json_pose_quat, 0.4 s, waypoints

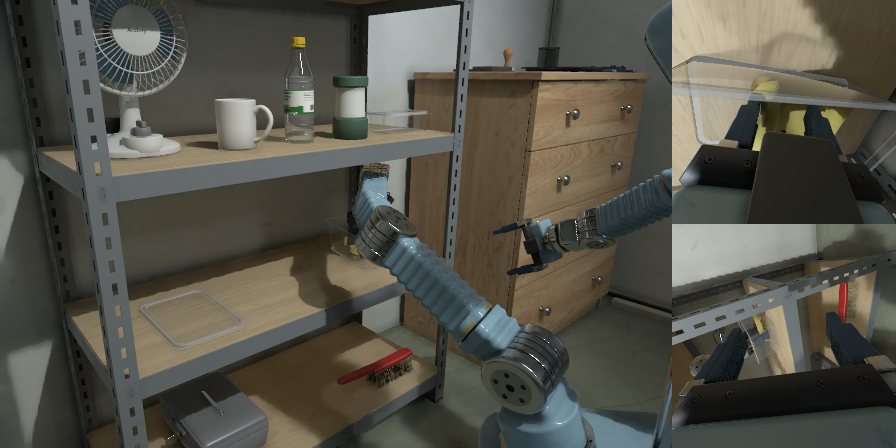R 476 139 525, 62 62 -47, -34 -33 -88, 94. L 602 512 479, 22 18 -96, 76 58 28, 54. Camera -692 465 942, 95 8 -29, 8 -100 0
{"right": {"position": [0.476, 0.139, 0.525], "rotation": [0.473, -0.793, 0.330, -0.197], "gripper": 0.094}, "left": {"position": [0.602, 0.512, 0.479], "rotation": [0.060, 0.438, 0.888, 0.129], "gripper": 0.054}}

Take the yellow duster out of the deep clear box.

{"left": {"position": [0.605, 0.513, 0.471], "rotation": [0.041, 0.444, 0.892, 0.079], "gripper": 0.031}}
